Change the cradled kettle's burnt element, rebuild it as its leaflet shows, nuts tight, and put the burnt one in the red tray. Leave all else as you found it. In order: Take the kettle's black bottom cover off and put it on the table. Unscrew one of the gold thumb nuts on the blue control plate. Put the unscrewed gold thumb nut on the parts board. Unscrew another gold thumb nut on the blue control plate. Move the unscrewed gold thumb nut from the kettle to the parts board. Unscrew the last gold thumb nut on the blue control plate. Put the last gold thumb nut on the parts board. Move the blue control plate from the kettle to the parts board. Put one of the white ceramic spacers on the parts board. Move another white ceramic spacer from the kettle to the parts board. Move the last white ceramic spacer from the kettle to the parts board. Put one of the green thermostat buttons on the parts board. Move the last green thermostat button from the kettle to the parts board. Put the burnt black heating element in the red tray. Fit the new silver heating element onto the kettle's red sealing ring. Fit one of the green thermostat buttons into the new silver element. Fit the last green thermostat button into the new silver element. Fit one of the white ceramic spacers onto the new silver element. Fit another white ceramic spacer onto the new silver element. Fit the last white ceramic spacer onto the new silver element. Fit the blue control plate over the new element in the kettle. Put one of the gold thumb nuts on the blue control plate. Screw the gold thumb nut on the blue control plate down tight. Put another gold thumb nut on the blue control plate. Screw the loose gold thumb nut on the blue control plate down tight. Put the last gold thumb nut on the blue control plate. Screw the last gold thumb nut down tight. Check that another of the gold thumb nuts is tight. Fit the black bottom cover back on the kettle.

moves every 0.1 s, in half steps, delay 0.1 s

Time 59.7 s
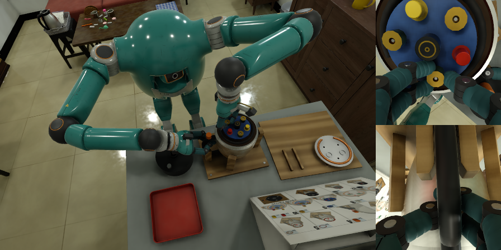C557 R501665331582554516481500598000t500507640i512503643m488501643e380630333 L516642340503600504440505420006t500512644i512489646m488489646e571591385

L496502501501458499500i500528484
L496502501503448500500
L494502503501448501500
L491502503499466501500
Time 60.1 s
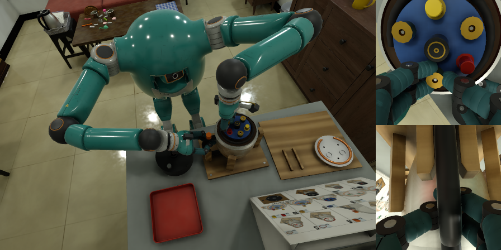C557 R502665331582555516481500598000t500507640i512503643m488501643e380630333 L516642339502600506470506405004t500511643i512492645m488488646e571590385

hold
Lt500468478m500530483
hold
L491500503501496501500
L491500503501478501500
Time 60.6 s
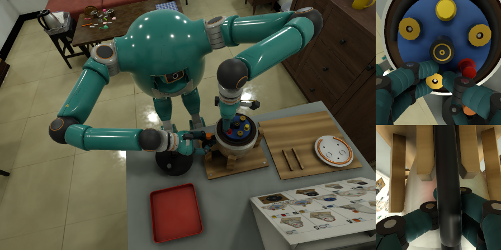C557 R501665331582555516481500598000t500507640i512503643m488501643e380630333 L516642339502600505475506403004t500511643i512492645m488488646e571590385

L493500501500456500500i500524486
L493500501499446501500e500486508
L493500501499444501500
L493500501499442501500
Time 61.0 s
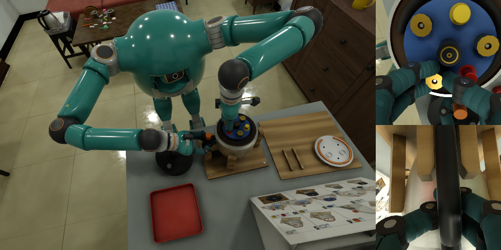C557 R501665331582555516481500598000t500507640i512503643m488501643e380630333 L516642339500600506505506400003t500511643i512493645m488487646e571588386

Rt500526477 L493500499501442501500
L493500499501442501500t500468479i500521488m500532482
L494500497499446501500
L494500497497466500500
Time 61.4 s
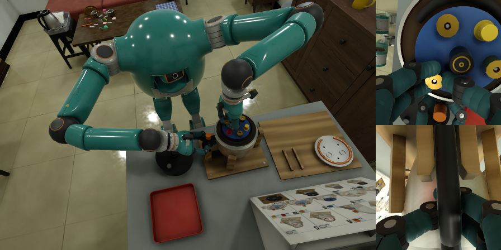C557 R501666331582555516481500598000t500507640i512503643m488501643e380630333 L516642339497600506545506411003t500510643i512494644m488487646e572587388

hold
hold
L494500497
L497500500t500475486i500516492m500525488
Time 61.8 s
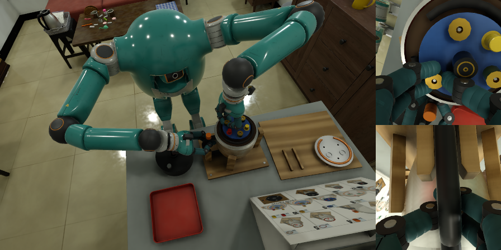C557 R501665331582554516481500598000t500507640i512503643m488501643e380630333 L517642340497600505553506415003t500510643i512494644m488487646e572587388

Lt500491496i500506498m500509497
Lt500501500i500499500m500499500
Lt500502500i500498500m500498500
hold
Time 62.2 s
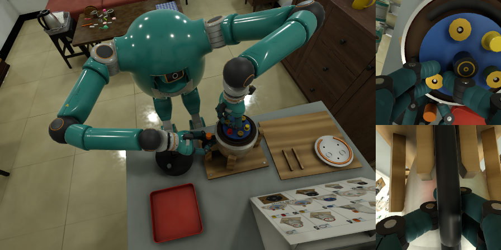C557 R501665331582554516481500598000t500507640i512503643m488501643e380630333 L517642340497600505553505415006t500512643i512493645m488486646e573587388

L494502497
L494500497
L494494497
L494488497m500501500
L494480497
L494474497500506500500t500500499i500498499m500500499
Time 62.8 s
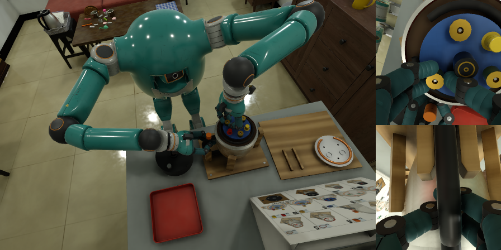C557 R501665331582554516481500598000t500507640i512503643m488501643e380630333 L517641340497600505553506415009t500514643i512491645m488484647e573587388

L494476497500544500500t500500499
L496484499501586501500i500499499m500499500e494502491
L499486501501604501500t500502501i500494501e494502491
L499484501501608501500t500503502i500494502m500499501e494504491
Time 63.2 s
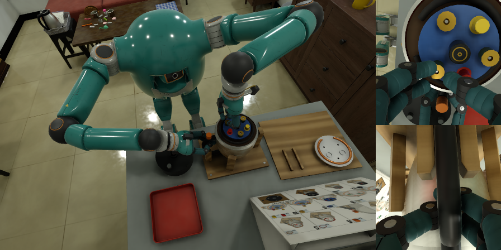C557 R502665331582554516481500598000t500507640i512503643m488501643e380630333 L516637339499600506523506403009t500514643i512490644m488484646e571587387

L499488504500608500500t500504502i500494502m500499500
L499494504500600500500t500503502m500499500
L499496504500564500500t500502501
hold
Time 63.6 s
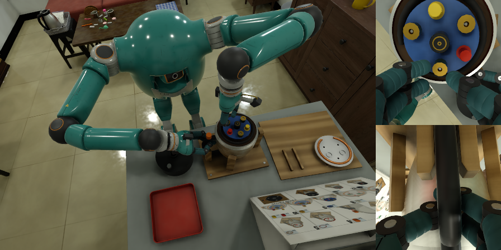C557 R502665331582554516481500598000t500507640i512503643m488501643e380630333 L516635340503600505443506418017t500517645i512484646m488483646e571589385

hold
Lt500501500
L499502499
L496514496499500501500
L493526496
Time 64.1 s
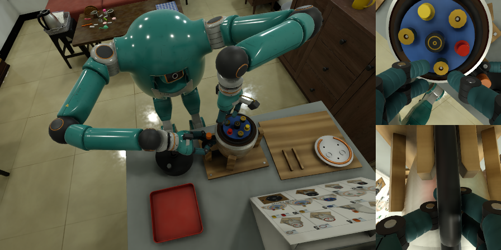C557 R501665331582554516481500598000t500507640i512503643m488501643e380630333 L516635340503600505439506421018t500519645i512483646m488483646e571589385

L494532497
L497530500
L497518500
hold
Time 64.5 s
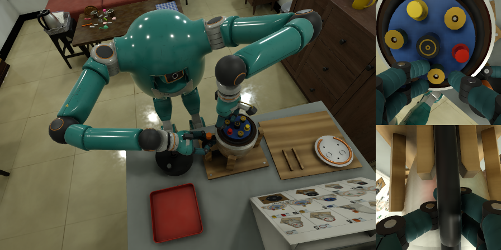C557 R501665331582554516481500598000t500507640i512503643m488501643e380630333 L516641340503600504439505421019t500519645i512483646m488483646e571591384

hold
Lt500497500i500503500m500504500
Lt500496500i500504500m500505500
Li500504500
Lt500496500i500499500m500505500
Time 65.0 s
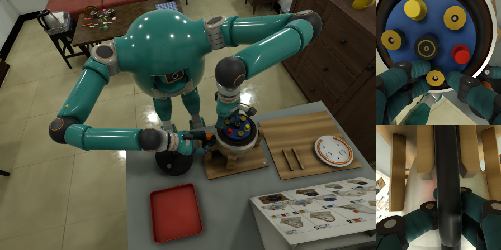C557 R501665331582554516481500598000t500507640i512503643m488501643e380630333 L516641340503600504439505421013t500516645i512485647m488485647e571592384

Lt500496501i500499500m500500499
Lt500496498i500505498m500504498
L500502500t500493496i500509497m500507497
Lt500492496i500510497m500509497
L500500500500498500500
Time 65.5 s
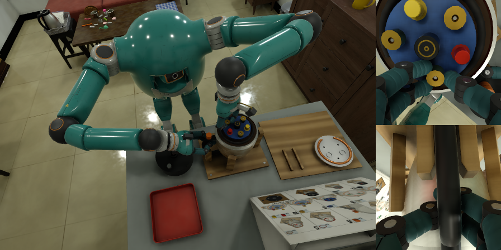C557 R501665331582554516481500598000t500507640i512503643m488501643e380630333 L516642340503600504439505421009t500513644i512486646m488488646e572592384

hold
Lm500506498
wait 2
Lt500484493i500512495m500512495
L497500500500496500500t500476486i500519491m500519491
L497500500500478500500t500475486i500520491m500520491
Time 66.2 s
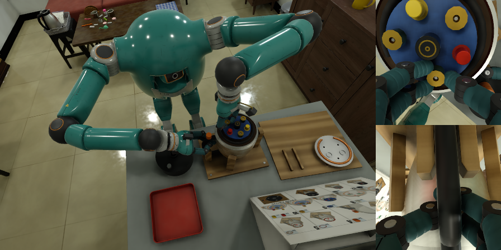C557 R501665331582554516481500598000t500507640i512503643m488501643e380630333 L516642340503600504440505420009t500513645i512487646m488488646e572592384

L497500500500458500500t500475486i500521490e499490504
L496500501500448500500t500472483i500525488m500520490
L494498500500450500500t500469480i500528486m500522489
L494498500500470500500t500473484i500525488m500517492
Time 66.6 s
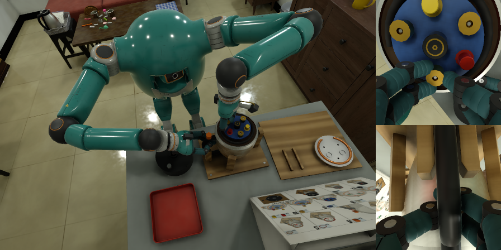C557 R502665331582555516481500598000t500507640i512503643m488501643e380630333 L515642340501600505467505406004t500511644i512487646m488493645e571590385

L494498503500490500500t500471481i500527486m500521488
Lt500468478i500530484m500523486
hold
L496498501500496500500m500521488
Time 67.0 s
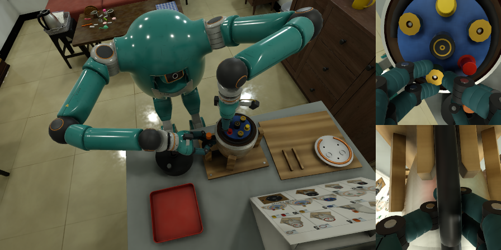C557 R502665331582554516481500598000t500507640i512503643m488502643e380630333 L515642340501600505476505403002t500511643i512487646m488496644e571590385

L497498500500478500500i500531483m500519488
L499498501500458500500
L500498500500448500500
L500498500500450500500
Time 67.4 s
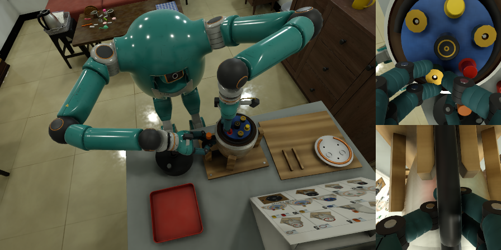C557 R501665331582554516481500598000t500507640i512503643m488502643e380630333 L516642339500600505497505400002t500510643i512487646m488496643e572590385

L497498500500470500500
Lt500472483i500527486m500514492
Lt500476486i500524488m500511494
Lt500473483i500527486m500514492
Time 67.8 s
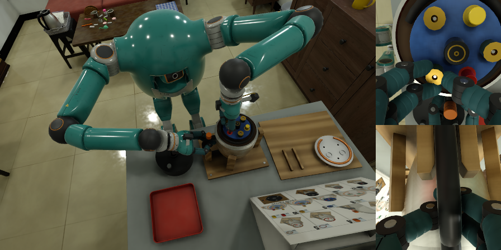C557 R502665331582555516481500598000t500507640i512503643m488501643e380630333 L516642339499600506516506401002t500510643i512486646m488496643e572589386

Lt500471482i500528486m500515492
L499500501t500476486i500524488m500511494
L501498501t500483492i500517493m500507497e501492507
Lt500494498i500506498m500502499e501490507
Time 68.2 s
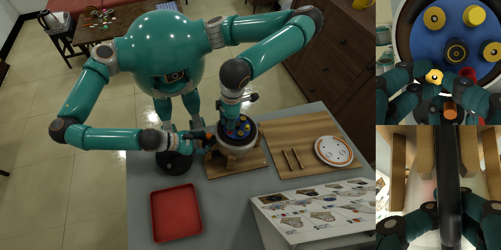C557 R501665331582554516481500598000t500507640i512503643m488502643e380630333 L516642339499600505515506401002t500511643i512486646m488496644e572589386

Lt500501500i500499500m500499500
Lt500502500i500498500m500498500
Lt500501499
L500502500500500500500
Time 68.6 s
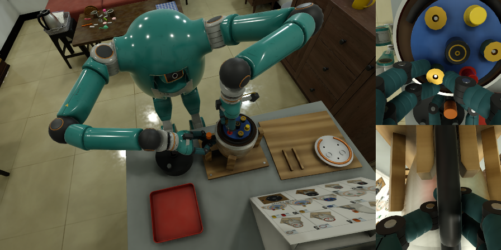C557 R501665331582554516481500598000t500507640i512503643m488501643e380630333 L516641339499600505516505401007t500513644i512483647m488495644e572588387

L500500500
L501494501
L500488500
L501482499
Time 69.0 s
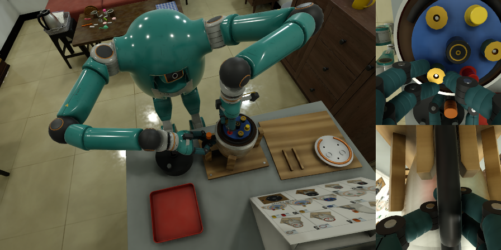C557 R501665331582554516481500598000t500507640i512503643m488502643e380630333 L516641339499600505516505401008t500514644i512483647m488494644e572588387

L501478499499508499500t500504502m500499502
L500484500500546500500
L497494500499588501500m500500502
L497498500499608501500m500503501
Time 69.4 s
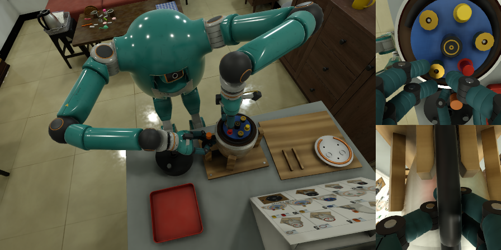C557 R501665331582554516481500598000t500507640i512503643m488502643e380630333 L516637339500600505482505402012t500517645i512483647m488492646e571588386

L499496501499612501500t500499500m500499500
L499496501499612501500t500495499i500504499m500502499e501510496
L499496501499612501500t500497500i500503500m500502500
L499494499499612501500t500496500i500504500
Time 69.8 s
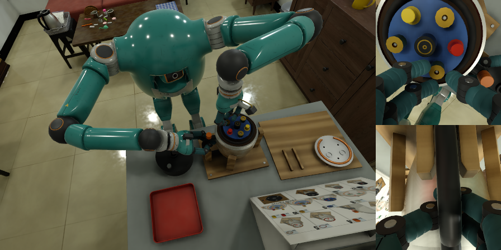C557 R501665331582554516481500598000t500508640i512503643m488501643e380630333 L516637340502600502421503439009t500515645i512485646m488494646e572591385

L499496499501612501500t500496501i500504501e503510497
L499496501501610501500t500496500i500504500
L499496501500610503500t500495500i500505500
Rm500479488 L500496500500612503500t500495500i500506500e506512500
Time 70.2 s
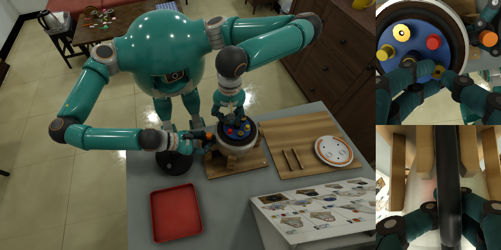C557 R501665331582554516481500598000t500507640i512503643m488501643e380630333 L516636340502600500404502528000t500510645i512490647m488496647e573594384

Ri500480488 L500496500501612501500t500495500i500505500
L500498503501612501500t500499500i500501500m500501500
L500500503501610501500t500495497i500504498m500504498
L500502503501612501500t500491496i500507497m500508497e501514496
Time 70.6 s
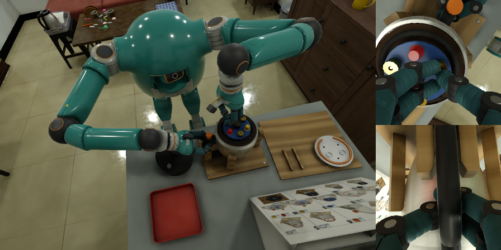C557 R501665331582554516481500598000t500508640i512503643m488502643e380630333 L516635340501600499448502585000t500507646i512494647m488496647e573596384

L499502501503612500500t500490495i500508496m500509496e501506499
L499502501503610500500i500506497m500508497e500494503
L499502499501612501500
L499502499501612501500m500507497e501512496
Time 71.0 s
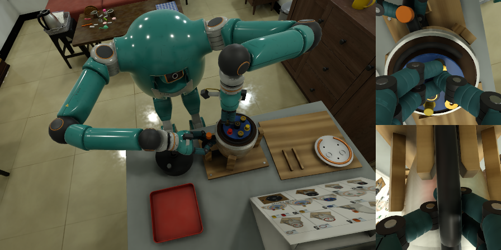C557 R501665331582554516481500598000t500508640i512503643m488502643e380630333 L516636340500600499528500596000t500504644i512497645m488498646e574598384

L499504499501604499500
L497502500501566499500
hold
L500498500500504500500
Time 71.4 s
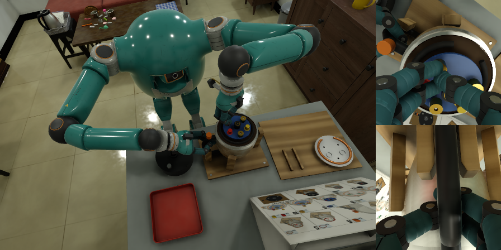C557 R501665331582554516481500598000t500508640i512503643m488502643e380630333 L516636340500600500578500563000t500504644i512497645m488498646e574600382

L500500500
hold
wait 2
L499506501
L499512501
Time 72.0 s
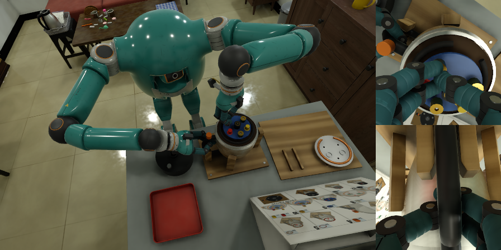C557 R501665331582554516481500598000t500508640i512503643m488502643e380630333 L516636340500600500578500562000t500504644i512497645m488498646e574600382

L500518500
L500522500500490500500
L500520500500450500500e503496506
L500524500500406500500e506494509
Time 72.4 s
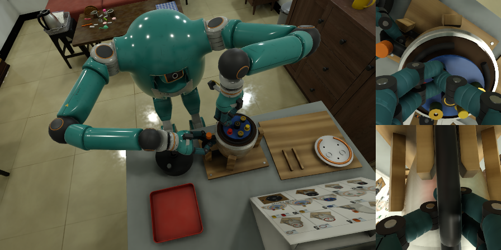C557 R501665331582554516481500598000t500507640i512503643m488502643e380630333 L516639340500600499573501568000t500504644i512497645m488498645e574601383

L500526500503386500500e504494507
L500526500503382500500
L500524500501380499500
L500524500501380499500
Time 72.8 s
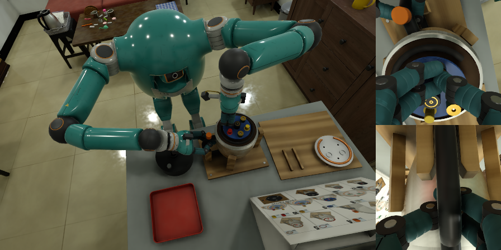C557 R501665331582554516481500598000t500507640i512503643m488502643e380630333 L516639340500600499510501600000t500504643i512497645m488498645e575598384

L500520500503380500500e503488509
L500516500503380500500
L500516500501380499500
L500516500500380497500
